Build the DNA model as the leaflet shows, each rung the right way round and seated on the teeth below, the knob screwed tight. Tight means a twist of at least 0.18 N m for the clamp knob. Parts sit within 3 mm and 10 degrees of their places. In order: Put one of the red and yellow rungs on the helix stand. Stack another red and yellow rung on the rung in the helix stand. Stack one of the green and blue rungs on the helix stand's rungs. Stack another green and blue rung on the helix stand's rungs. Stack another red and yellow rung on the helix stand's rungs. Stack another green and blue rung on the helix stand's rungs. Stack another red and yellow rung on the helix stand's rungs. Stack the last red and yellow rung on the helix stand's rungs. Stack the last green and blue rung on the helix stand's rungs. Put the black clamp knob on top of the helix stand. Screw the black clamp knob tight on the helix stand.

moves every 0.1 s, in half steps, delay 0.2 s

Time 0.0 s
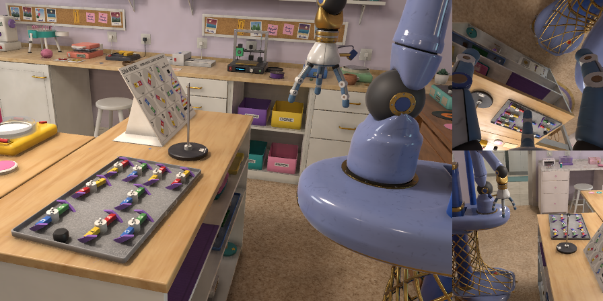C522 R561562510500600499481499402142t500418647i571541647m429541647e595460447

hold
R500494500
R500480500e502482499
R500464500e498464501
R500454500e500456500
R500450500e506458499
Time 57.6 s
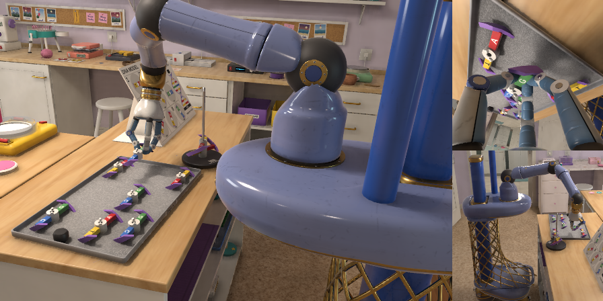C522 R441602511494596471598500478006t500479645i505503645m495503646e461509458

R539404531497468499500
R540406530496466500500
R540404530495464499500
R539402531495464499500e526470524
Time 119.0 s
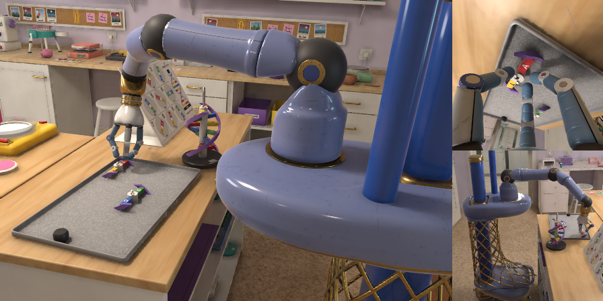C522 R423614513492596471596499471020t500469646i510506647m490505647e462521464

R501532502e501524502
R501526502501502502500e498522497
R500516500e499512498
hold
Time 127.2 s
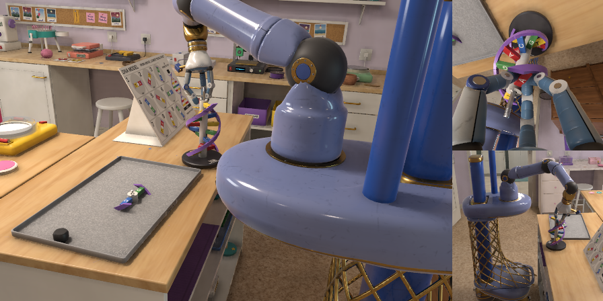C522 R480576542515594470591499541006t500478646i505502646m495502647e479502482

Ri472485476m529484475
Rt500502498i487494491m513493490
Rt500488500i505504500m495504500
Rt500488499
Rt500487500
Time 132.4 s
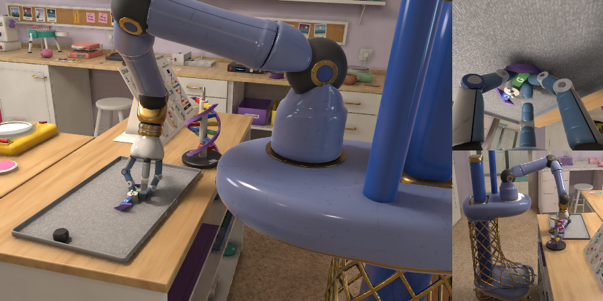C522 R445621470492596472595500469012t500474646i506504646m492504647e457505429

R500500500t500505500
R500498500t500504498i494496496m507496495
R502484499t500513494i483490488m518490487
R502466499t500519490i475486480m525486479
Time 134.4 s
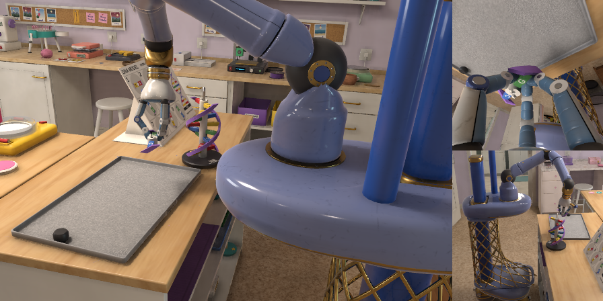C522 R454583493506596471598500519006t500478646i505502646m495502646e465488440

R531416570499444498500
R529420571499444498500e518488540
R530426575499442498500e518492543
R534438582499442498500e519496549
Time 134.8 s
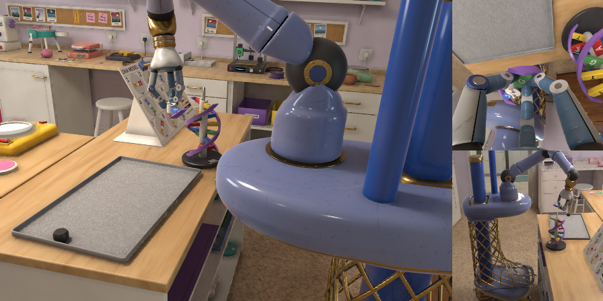C522 R462565509518595476582499558006t500478646i505502646m495502646e470483449

R540452590499444498500e521502557
R541470594499452498500e521514564
R537488587500462500500e519520561
R528502569502478499500
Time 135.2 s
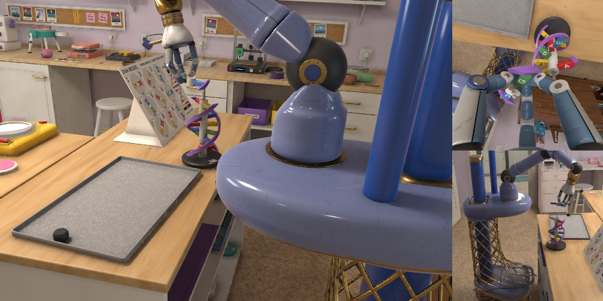C522 R470554528527595484552500586006t500478646i505502646m495502646e474484461

R520514546502492499500
R511524526
R503528512t500516493i479488484m522489484
R499520503t500515494i480489486m520489485
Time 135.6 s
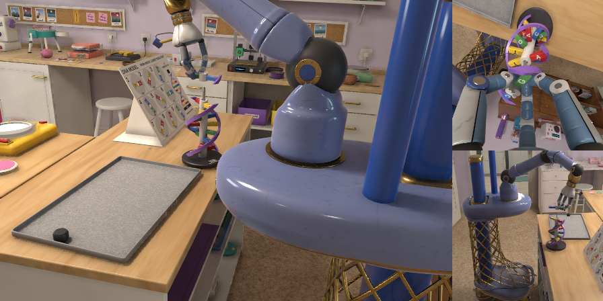C522 R475557540529595487542499591006t500478646i505502646m495502646e476489470

hold
hold
hold
R500502500i480489485
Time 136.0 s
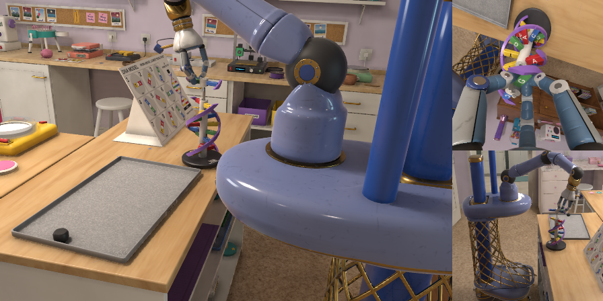C522 R475559540529595487543499591006t500477646i505502646m494502646e476490471

R502506499497500499500
R502510499
R501508502
R500504500
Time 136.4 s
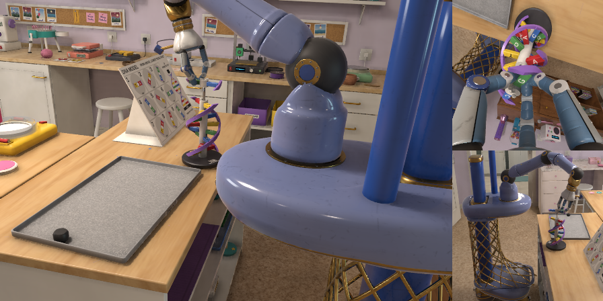C522 R475561540529595486542500591006t500477646i505502646m494502646e476490471

hold
hold
hold
R500508500
R501514502
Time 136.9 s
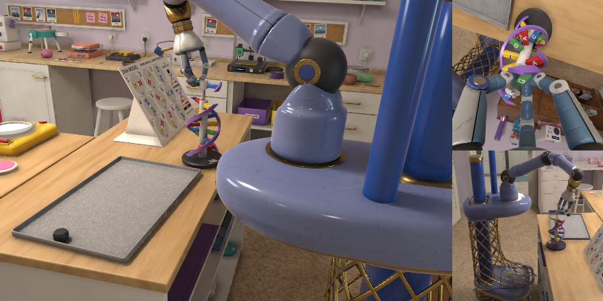C522 R475561540529595486543500591006t500477646i505502646m494502646e476491471

R501510502
R500504500
hold
hold
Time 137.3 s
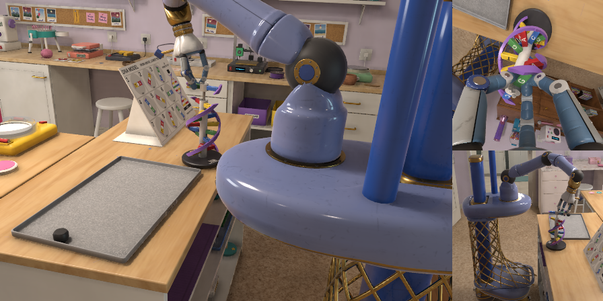C522 R475563541529595486543500590006t500477646i505502646m494502646e476492472

R500498500499500503500
R498500501
R497512499499500503500
R497524499
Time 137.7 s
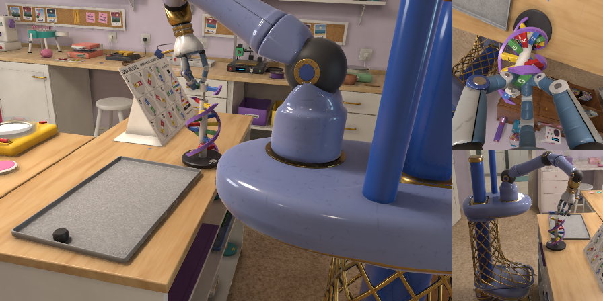C522 R475564541528595486543501590006t500477646i505502646m494502646e476491472

R499532498499498498500
R501532497498500497500t500518491i478488482m523488482
R502520499499506498500t500516492i479489484m522489484
R503508501500510500500t500515493i480489485m520489485
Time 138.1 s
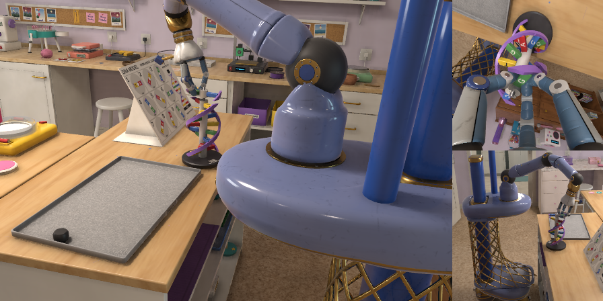C522 R475570540529595485542501591006t500477646i505502646m495502646e475494473

R501502502
hold
R500500500
Rt500518492i478488483m523488482
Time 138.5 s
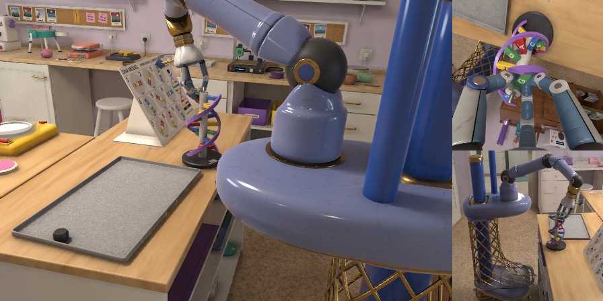C522 R475571540528595484546501589006t500478646i505502646m494502646e475495474

Rt500499499i493497495m508497495
Rt500488500i506504501m495504501
Rt500489499
Rt500488499
Rt500498500m498502500
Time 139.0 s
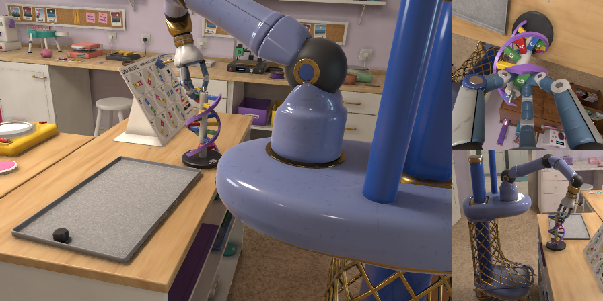C522 R475571540528595484546501589017t500469646i508504646m492504646e475495474

Rt500504501
hold
Rt500505501
hold
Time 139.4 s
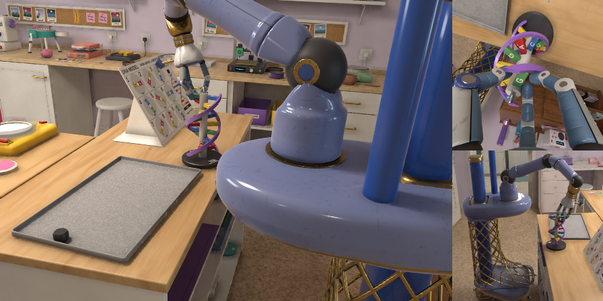C522 R475571540528595484546501589020t500470646i510506647m490506646e475495474

hold
hold
R498474501t500506500i510506500m490506500
R492450498t500500501i515509500m485508500
R461456476501496502500t500496500i516509500m484509500
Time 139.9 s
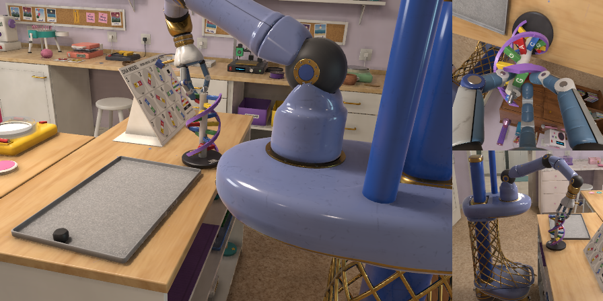C522 R475570540528595484546501589019t500471647i510506647m490506646e475494473

R428474451501490502500t500494500e476488454
R415490433502482503500e469488437
R418504425501476506500
R429512416502472508500
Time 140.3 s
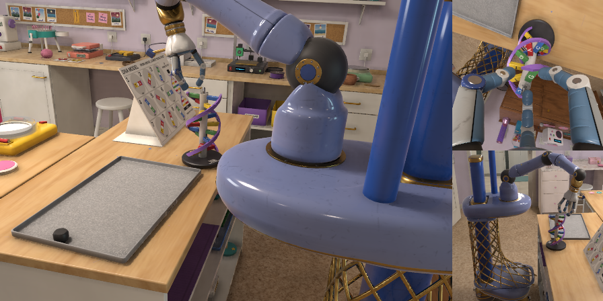C522 R464562533528595486541501591044t500469647i526515647m474515646e472490464

R440520412502470508500
R446530406502470508500
R453536407502470508500
R459538406500470507500e496482421
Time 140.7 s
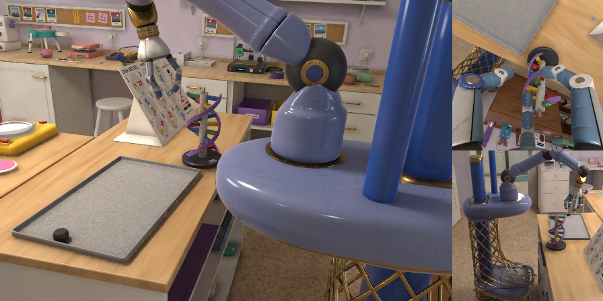C522 R449566515525597494520501598047t500468647i527516647m473515646e468484446

R463538404500470507500e499486427
R465538403501470509500e506484430
R466536404501470509500
R465536403500470507500
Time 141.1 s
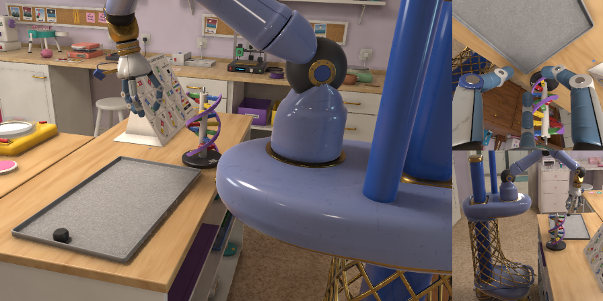C522 R440575494519598500497500600047t500468647i527516647m473516646e468481430

R463536404498470508500
R462536402498470508500
R464538401498470508500
R462540402496470509500
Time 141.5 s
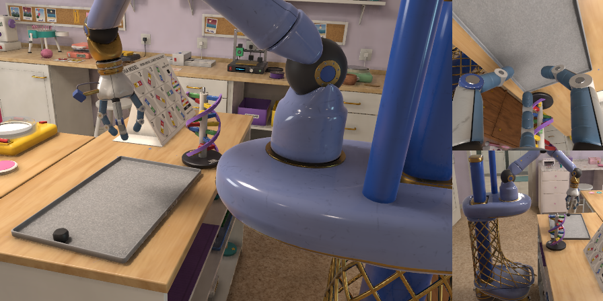C522 R432583472513599504474500596047t500468647i527516647m473516646e471479418

R461540405496470509500e500512461
R464540405495470507500
R465538407495470507500
R463538408495472507500
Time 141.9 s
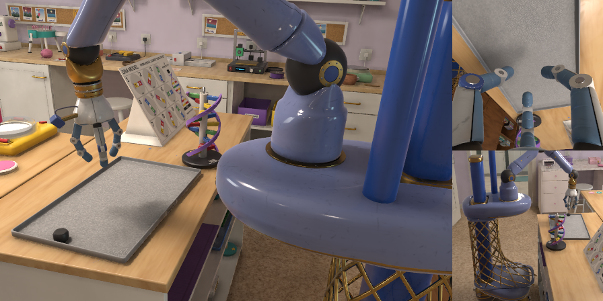C522 R423594448506600503449500586047t500468647i527516647m473516646e471481409

R462538406495474507500
R466544413497478506500
R471552426498484504500
R483556454498492504500
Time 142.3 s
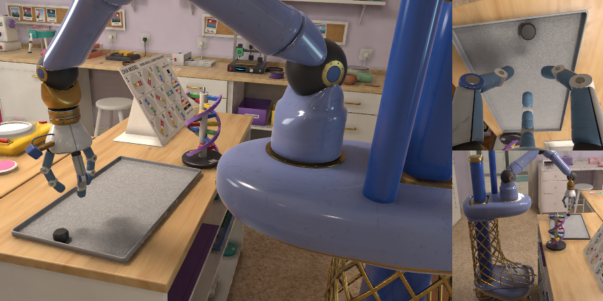C522 R415601430501600501435500576047t500468647i527516647m473516646e470486402

R494550482e484534493
R499528498
hold
hold
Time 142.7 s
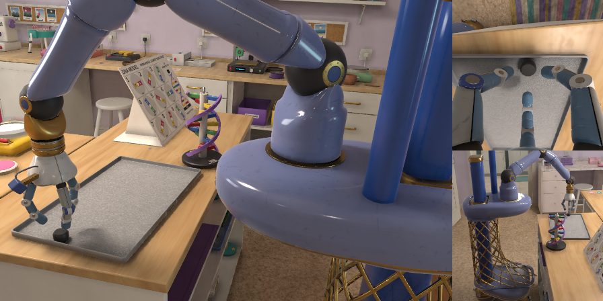C522 R412613421500600501431499572047t500468647i527516647m473516646e467494400

hold
R500520500
R497538499
R497540499499498498500
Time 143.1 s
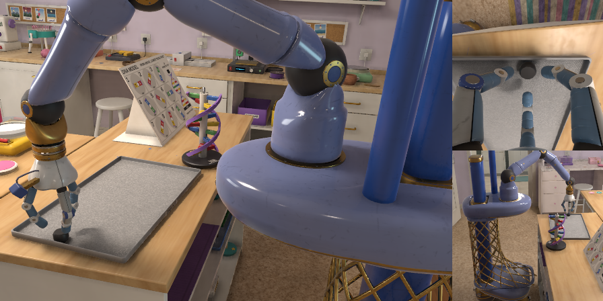C522 R412615421499600500431499572047t500468647i527516647m473516646e466495400

R500532500
R500518500
hold
hold
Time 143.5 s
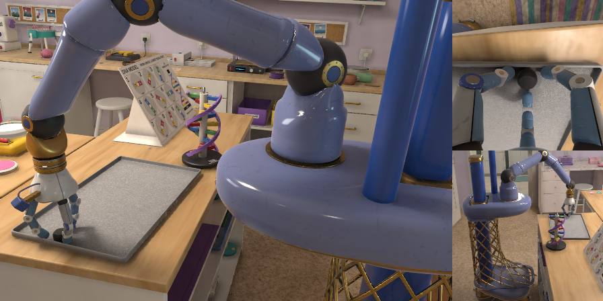C522 R412621422500600500430500572045t500470646i525516646m473516646e463500401

R501502497t500498500i503499500
Rt500502500i500498500m502499500
Rt500504500i498497500m507496500
R501502497500500500500m508495500
Rt500504500i498497501m504498500
Rt500504500i497498500m505497499
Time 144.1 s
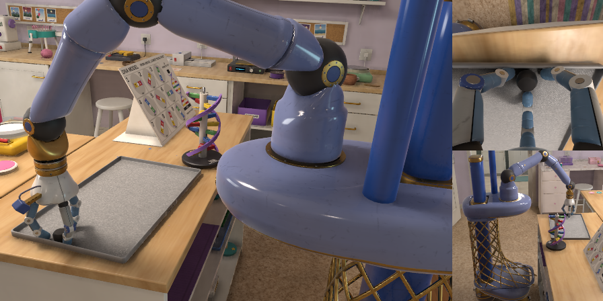C522 R412621422500600500430500572040t500473646i524514646m474515647e463500401

Rt500504500i497498500m505497499
Rt500504500i496497500m505497500
Ri497498500
R501494497i498499499m503498499
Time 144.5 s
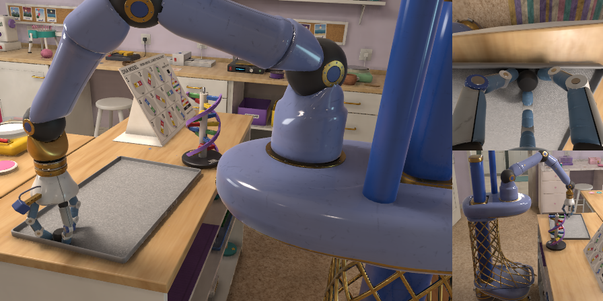C522 R412622422500600500430500572034t500477646i521513646m477514647e463500401

R501482497t500508497i490494495m511494495
R500466500t500510496i488492494m512493494
R501456502t500507497i492494497m507496497
R500462500i492494496
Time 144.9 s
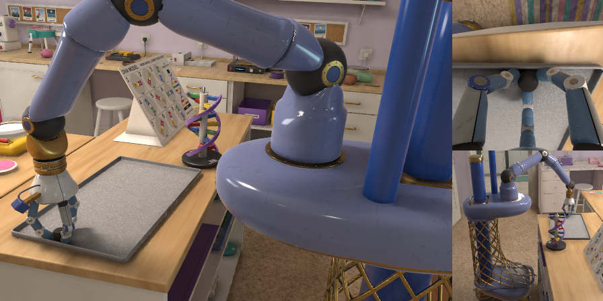C522 R412619421500600500430500572027t500479646i519512646m481511645e465497401

R500480500i493495497m505497498
hold
Rt500505498
Ri494495497m504497498
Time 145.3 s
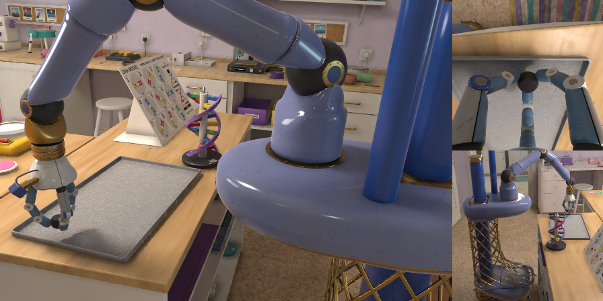C522 R412613421500600500430500572027t500479646i519511646m482511645e466493401

R505494509
R516482528500498500500
R530466548500488500500
R542454568500474500500e518446536
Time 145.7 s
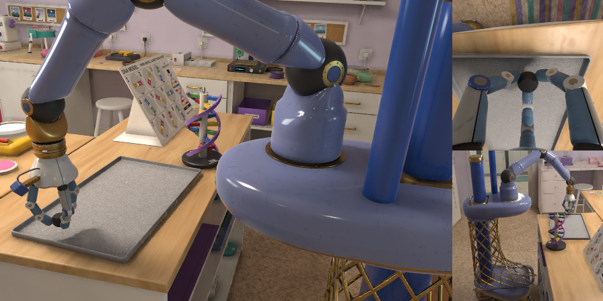C522 R414610426500600500429500570027t500479646i519511646m481510645e467491402

R549448580500460500500
R551448584502448499500t500507497i492494496m506496497
R552446586502442499500t500508497i491493496m508496497
R551446584502440499500t500509496i491493495
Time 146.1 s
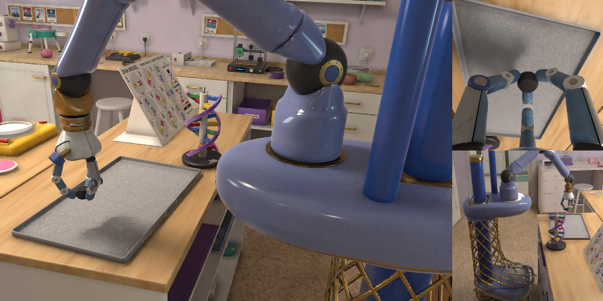C522 R425599443499600500410499543026t500479646i519511646m482510645e472478413

R550448587502438499500
R548450583502440499500
R550448582502440499500
R551444584502438499500i490493495m508494496
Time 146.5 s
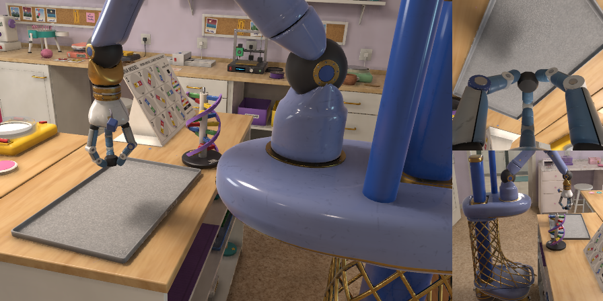C522 R434589460498600500400498504026t500479646i519511646m482511645e481466427

R551444584502440499500
R553448585500440500500e548474544
R553452585500440500500
R552450586502440499500
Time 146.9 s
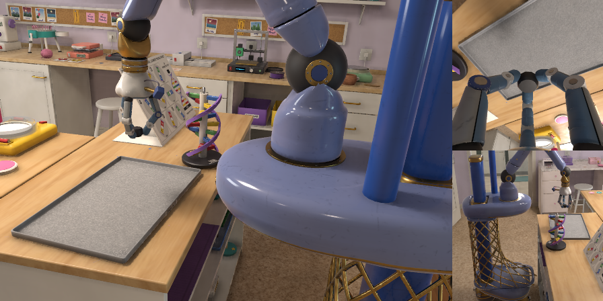C522 R445577478497600500409497458026t500479646i519511645m482510645e492458439

R549448585500440500500
R551446584500440500500
R553448585500440500500
R552452583500438500500
